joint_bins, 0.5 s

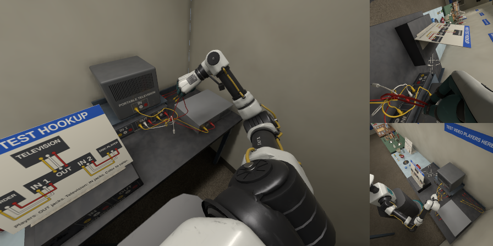R joints 33 60 102 98 -88 -81, 498 -379 302, 54 4 -84, -6 100 1, 0, tips 15 43 125, 17 52 126, 7 45 63, -10 43 56, -22 42 51. Torso joints 366. Base. Head -38 45. Camera 68 -56 668, 53 -43 -73, -62 -79 1

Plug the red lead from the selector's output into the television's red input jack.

137 115 127 116 119 132 0 128 128 128 128 128 128 128 128 128 128 128 128 128 128 128 128 128 128 128 128 128
